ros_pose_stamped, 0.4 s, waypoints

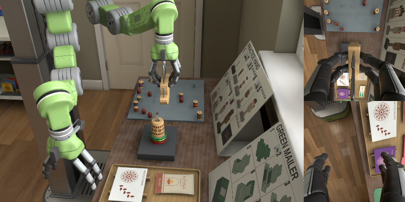R 201 -564 134, 0 1 -100, 98 -20 -1, 126, tips 18 -74 147, 18 74 147, -18 74 147, -18 -74 147. L 424 -181 232, 0 1 -100, 100 0 0, 19, tips 19 16 146, 18 -19 146, -18 -18 146, -18 17 146. Base. Camera 533 -1164 771, -14 84 -53, 99 13 -5
right_pose: {position: {x: 0.2005, y: -0.5642, z: 0.1345}, orientation: {x: -0.775, y: -0.632, z: -0.001, w: 0.005}}
right_gripper: {position: 0.1261}
right_thumb: {thumb_x: 0.0184, thumb_y: -0.0738, thumb_z: 0.1467}
right_index: {index_x: 0.0184, index_y: 0.0737, index_z: 0.1467}
right_middle: {middle_x: -0.0184, middle_y: 0.0737, middle_z: 0.1467}
right_ring: {ring_x: -0.0184, ring_y: -0.0737, ring_z: 0.1467}
left_pose: {position: {x: 0.4235, y: -0.1814, z: 0.2322}, orientation: {x: -0.708, y: -0.707, z: -0.002, w: 0.005}}
left_gripper: {position: 0.0192}
left_thumb: {thumb_x: 0.0188, thumb_y: 0.0162, thumb_z: 0.1457}
left_index: {index_x: 0.0184, index_y: -0.0190, index_z: 0.1460}
left_middle: {middle_x: -0.0184, middle_y: -0.0183, middle_z: 0.1460}
left_ring: {ring_x: -0.0184, ring_y: 0.0170, ring_z: 0.1455}
base: {forward: 0.0000, left: 0.0000, turn_left: 0.000}

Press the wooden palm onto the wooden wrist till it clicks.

right_pose: {position: {x: 0.2004, y: -0.5641, z: 0.1345}, orientation: {x: -0.775, y: -0.632, z: -0.002, w: 0.005}}
right_index: {index_x: 0.0184, index_y: 0.0736, index_z: 0.1467}
right_middle: {middle_x: -0.0184, middle_y: 0.0736, middle_z: 0.1467}
left_pose: {position: {x: 0.4039, y: -0.2478, z: 0.2335}, orientation: {x: -0.708, y: -0.706, z: 0.001, w: 0.001}}
left_gripper: {position: 0.0043}
left_thumb: {thumb_x: 0.0186, thumb_y: -0.0096, thumb_z: 0.1315}
left_index: {index_x: 0.0184, index_y: 0.0193, index_z: 0.1245}
left_middle: {middle_x: -0.0184, middle_y: 0.0198, middle_z: 0.1234}
left_ring: {ring_x: -0.0184, ring_y: -0.0192, ring_z: 0.1243}
